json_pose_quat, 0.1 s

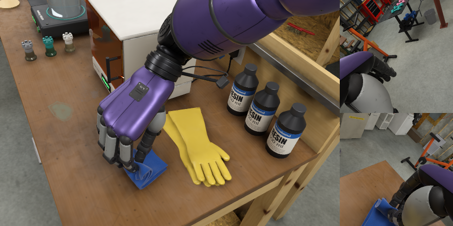R 591 -813 938, 2 3 -100, 46 89 4, 0, tips 29 73 215, 37 100 220, 7 96 218, -22 92 213, -48 96 191. L 768 -15 1038, 0 0 -100, -100 0 0, 168, tips 26 19 216, 37 -182 218, 7 -183 219, -22 -184 213, -49 -181 180. Camera 432 -368 1582, 13 -70 -70, -96 -26 8
{"right": {"position": [0.591, -0.813, 0.938], "rotation": [0.007, 0.237, 0.971, 0.018], "gripper": 0.000, "thumb": [0.029, 0.073, 0.215], "index": [0.037, 0.100, 0.220], "middle": [0.007, 0.096, 0.218], "ring": [-0.022, 0.092, 0.213], "little": [-0.048, 0.096, 0.191]}, "left": {"position": [0.768, -0.015, 1.038], "rotation": [0.000, 0.708, -0.706, 0.000], "gripper": 0.168, "thumb": [0.026, 0.019, 0.216], "index": [0.037, -0.182, 0.218], "middle": [0.007, -0.183, 0.219], "ring": [-0.022, -0.184, 0.213], "little": [-0.049, -0.181, 0.180]}}

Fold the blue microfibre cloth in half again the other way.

{"right": {"rotation": [0.006, 0.237, 0.971, 0.017], "thumb": [0.029, 0.091, 0.208], "index": [0.036, 0.083, 0.214], "middle": [0.007, 0.091, 0.216], "ring": [-0.022, 0.094, 0.213]}}
